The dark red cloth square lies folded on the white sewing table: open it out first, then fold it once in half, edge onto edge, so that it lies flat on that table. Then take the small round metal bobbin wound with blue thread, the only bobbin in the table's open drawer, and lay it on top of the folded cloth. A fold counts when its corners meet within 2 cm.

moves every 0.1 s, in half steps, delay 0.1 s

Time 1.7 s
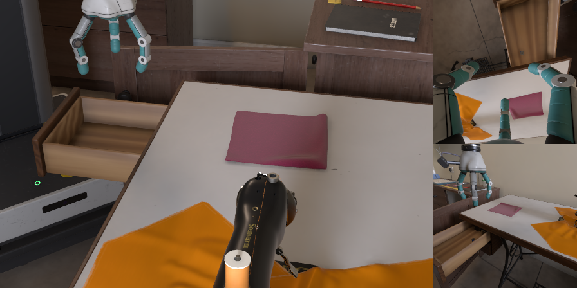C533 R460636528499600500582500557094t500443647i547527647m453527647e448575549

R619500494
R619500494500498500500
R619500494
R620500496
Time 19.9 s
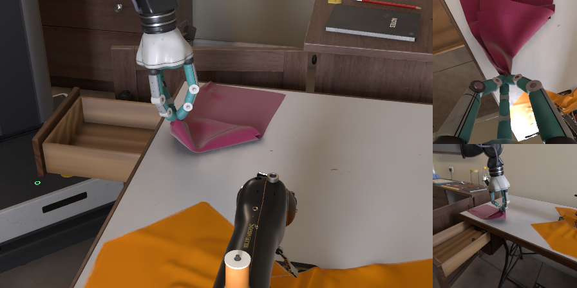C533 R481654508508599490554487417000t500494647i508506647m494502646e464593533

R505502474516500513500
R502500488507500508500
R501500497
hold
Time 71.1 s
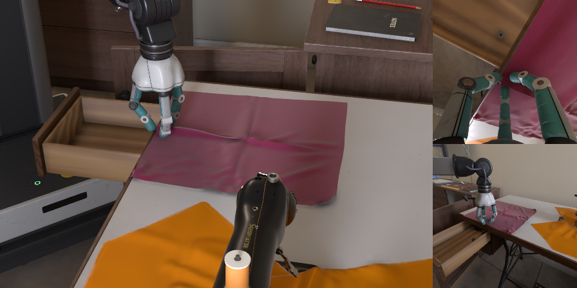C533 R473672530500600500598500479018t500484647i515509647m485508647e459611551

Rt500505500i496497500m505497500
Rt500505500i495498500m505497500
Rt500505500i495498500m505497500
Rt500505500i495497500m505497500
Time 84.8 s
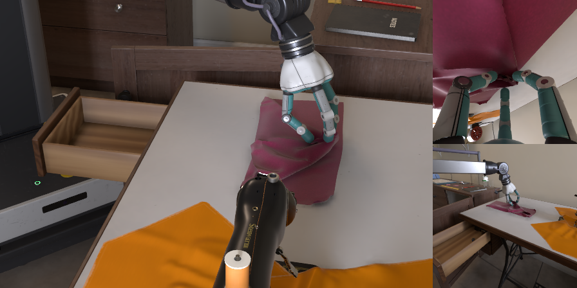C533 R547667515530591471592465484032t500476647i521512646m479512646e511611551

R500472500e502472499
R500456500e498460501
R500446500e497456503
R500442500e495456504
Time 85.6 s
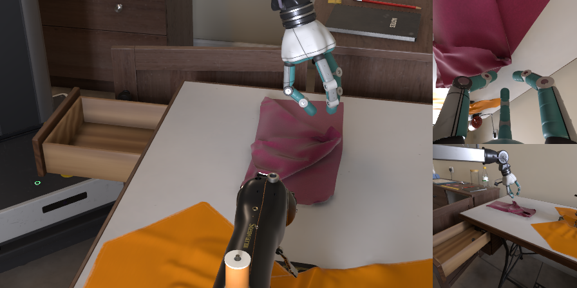C533 R547650515531590470592464484032t500476647i521512646m479512646e511594551

hold
hold
hold
hold
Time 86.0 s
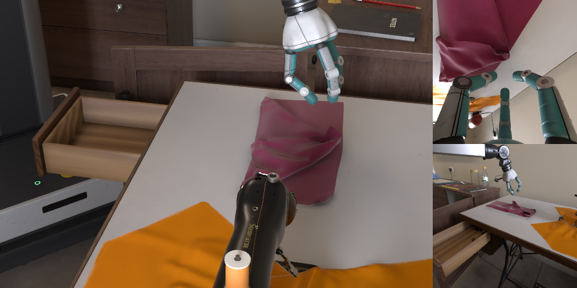C533 R547647515530591471592465484032t500476647i521512646m479512646e511591551

R495502513505506502500t500501500
R487506527512516502500
R481510544519526503500t500504499i496497499m504497499
R475514556522534506500t500501500i500499500m501499500
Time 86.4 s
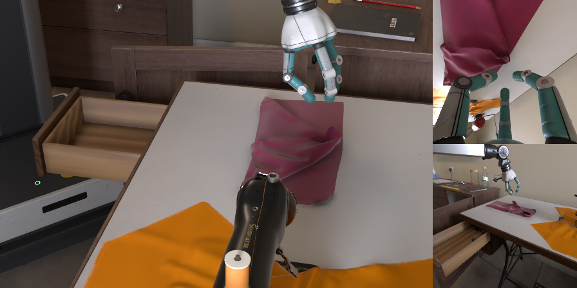C533 R545648518527592473591466478032t500477647i521512646m479512646e511591552

R471516566525540509500t500501500i500499500
R469514571525544509500t500504499i496498499m504498499
R469512571526546511500t500501500i500500501m501500500
R471510570524546512500t500501500i499500500m502499500
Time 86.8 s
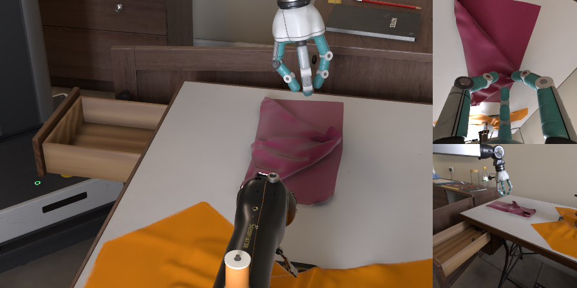C533 R538651534515598485580480443024t500480646i518510646m482510646e512591561

R473508565521542513500t500498501i500501501m499501501
R475504560519538514500
R480502547513530512500
R487500531507520508500
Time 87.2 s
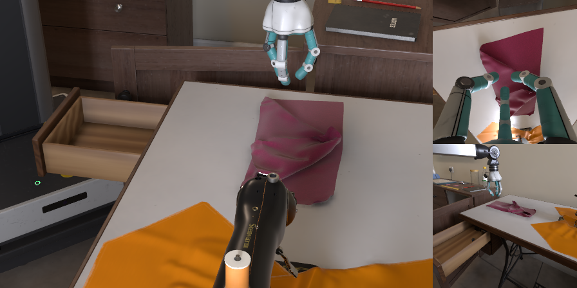C533 R532653548503600497560496420026t500479647i518511647m482510647e512591567

R493500516504510505500
hold
hold
R500500485500502500500t500499500i502500500m498501500
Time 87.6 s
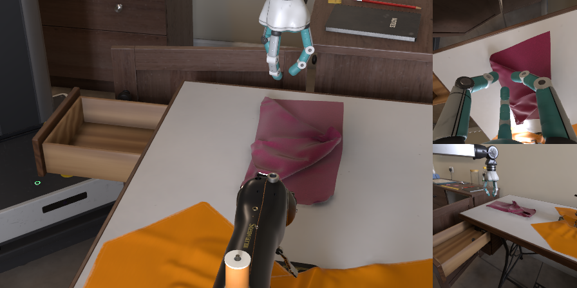C533 R531653551499600500554500416026t500479647i518511647m482511647e513591568

R500500470500506500500t500495500i505502500m495502500
R499500451500512500500t500492500i507504500m493504500
R500500437499516498500t500490500i509505500m491505500
R500500422499518498500
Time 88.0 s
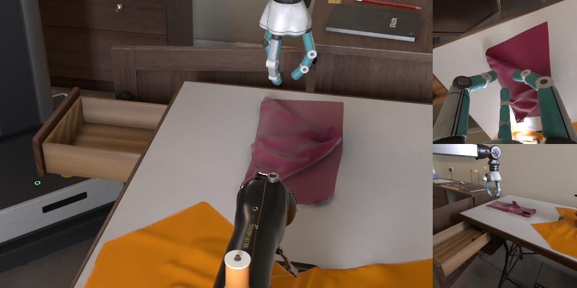C533 R531653545499600500550500413035t500474647i522513647m478512647e513591562

R500500416500520500500
R501500424500520500500
R498500447500514500500
R497500477
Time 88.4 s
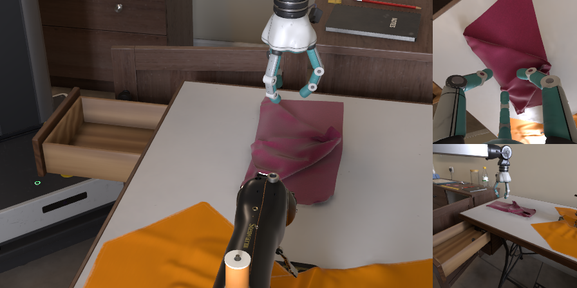C533 R531653527500600500536500407050t500467647i528516647m472516647e514591544

hold
hold
R500504500
R500518500e498518501
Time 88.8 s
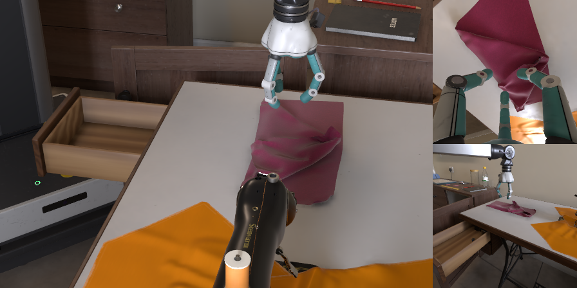C533 R531653525500600500535500406050t500467647i528516647m471516647e514592544

R500534500e498534501
R500548500e498542501
R500554500e500544500
R500554500e500544500
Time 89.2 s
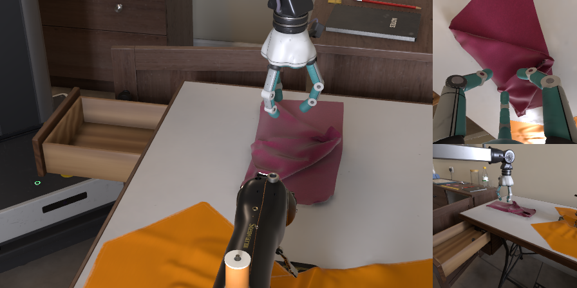C533 R531660525500600500535500406050t500467647i528516647m471516647e514600544

R500548500e500544500
R500534500e498534501
hold
hold
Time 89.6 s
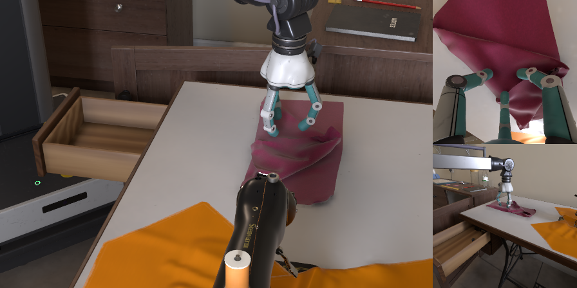C533 R531669525500600500535500406050t500467647i528516647m471516647e514607544

hold
hold
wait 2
R500502500
R500504500
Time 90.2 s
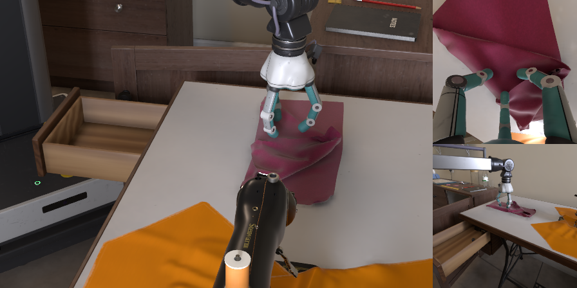C533 R531669525500600500535500406050t500467647i528516647m471516647e514607544

R500506500
R500506500
R500508500
R500508500
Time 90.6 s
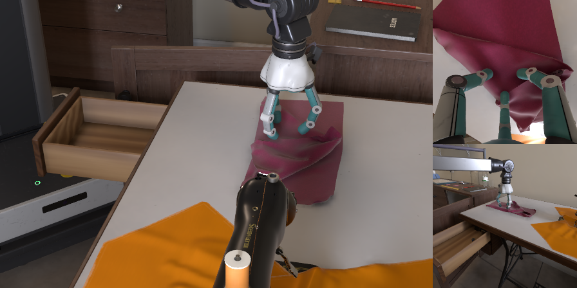C533 R531670525500600500535500406050t500467647i528516647m471516647e514609544

R500508500
R500508500
R500510500
R500508500
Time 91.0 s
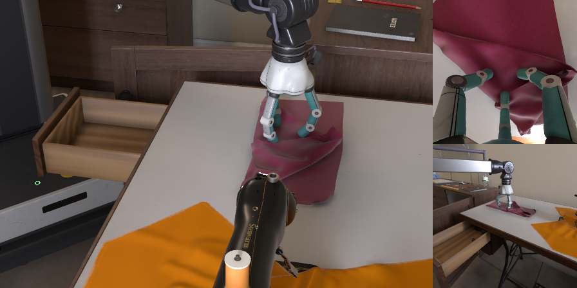C533 R531672525500600500535500406050t500467647i528516647m472516647e514611544

R500500500
hold
hold
hold
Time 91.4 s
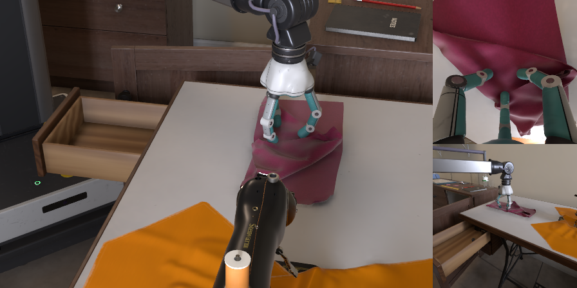C533 R531672525500600500535500406050t500467647i528516647m471516646e514611544

Rt500499500
hold
R490500502
R471500503500502500500
R451500507
R435500509500504500500i500501500
R429500512500504500500
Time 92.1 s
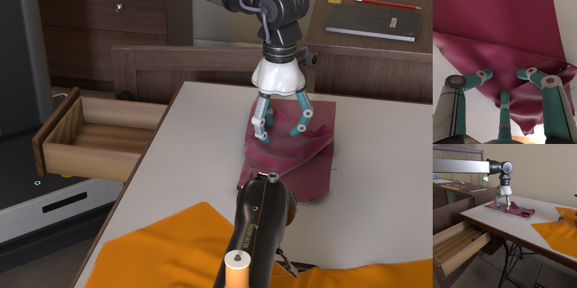C533 R525672526500600500534500406050t500467646i529516647m472516646e509611545

R427500513500504500500
R427500511500504500500
R427500511500504500500
R428500510501504502500m499500501
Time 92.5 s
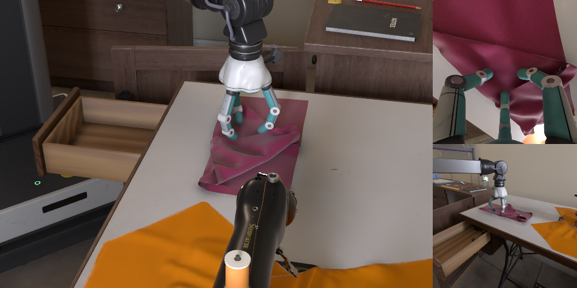C533 R510672529500600499531499405050t500467646i529517647m472516646e494611548

R429500512501504502500
R437500509
R449500508500502500500i500499500
R467500505m498501500
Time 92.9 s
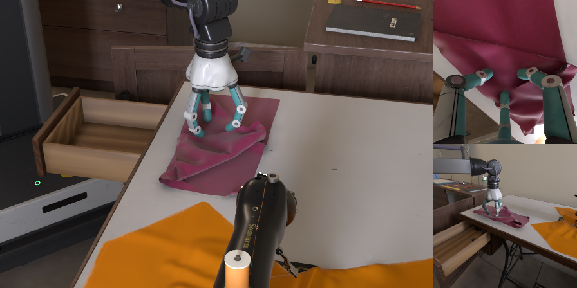C533 R495672531500600500529500404050t500467646i529517647m472516647e480611551

hold
hold
hold
R500494500m498500501
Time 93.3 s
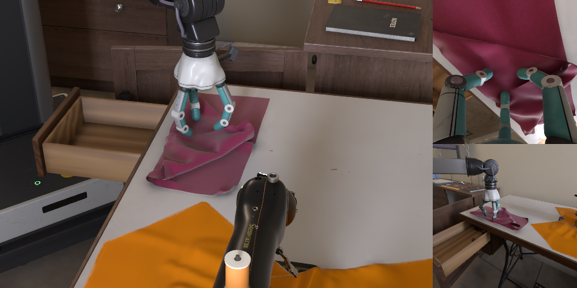C533 R491672532500600500528500404050t500467646i529516647m472517646e476611552

R500480500e499480498
R500464500m499500500e499466498
R500452500m501500499e499458498
R500450500e499456498
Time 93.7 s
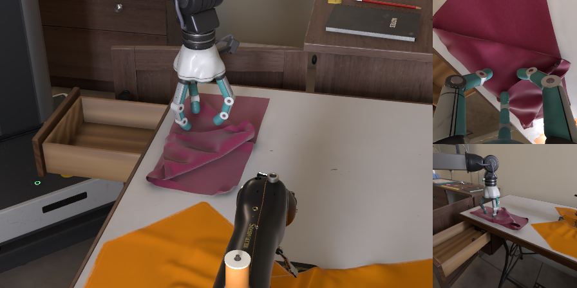C533 R491666532500600500528500404051t500467647i529516647m470517647e476604552

R500454500m501500500e499456498
R500466500e499466498
hold
hold
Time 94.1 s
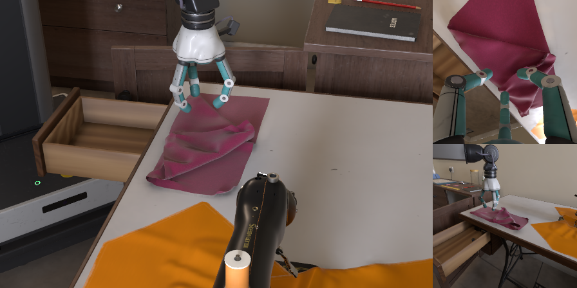C533 R491658532500600500528500404050t500467647i529516647m471517647e476597552

R500502500500498500500
R499500498500486500500t500504500i497498500m503498500
R496498495500468500500t500507500i494497500m506496500
R492498490500446500500t500510500i491495500m509495500
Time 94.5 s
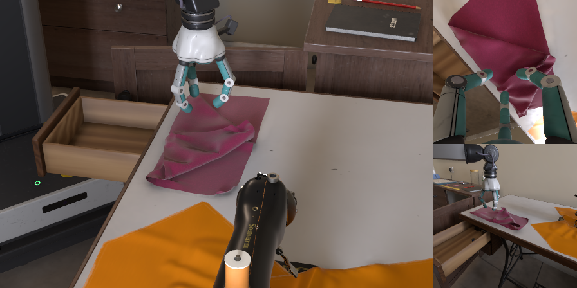C533 R491659531500600500539500408044t500470647i526515647m474515647e476597551

R488500487500430500500
R488500487500418500500t500504499i495497498m505497498
R487500488500410500500t500501500i499500500m501499500
R486500486500408500500t500503500i498499500m502499500
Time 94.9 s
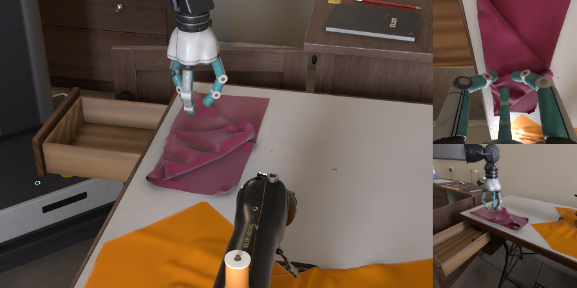C533 R488659529500600500584500445029t500477646i519511646m481511646e474597549

R485500485500408500500t500502499i497498499m503498499
R485500485500408500500t500501500i500500501m501500500
R486500486498408501500i500500501
R488500486498408501500t500503500i496498499m504498499
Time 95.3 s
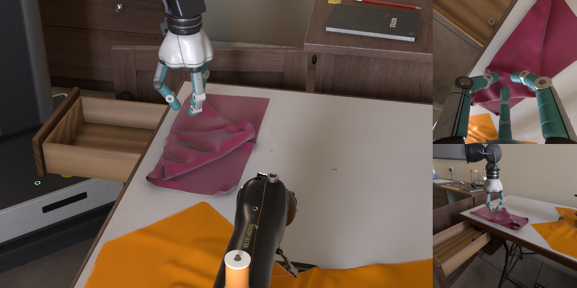C533 R485659525500600500599500511026t500479646i519511647m482510646e471597546

R488500486498408501500t500500501i499499500m500500501
R486500486500408500500t500501500i498499499m501499500
R486500486500408500500i501501501m499501501
R488500486500414500500
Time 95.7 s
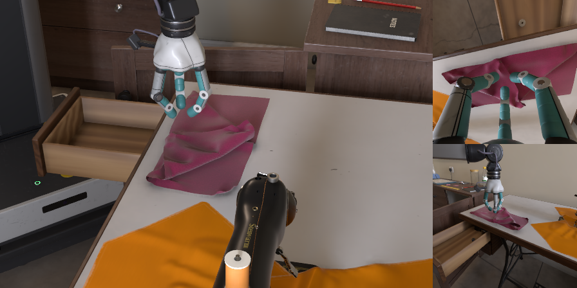C533 R482659523500600500570500572023t500480646i516509646m483510646e468597543

R488500487498424501500
R490500491498442501500
R494500496500460500500
R498500496500480500500
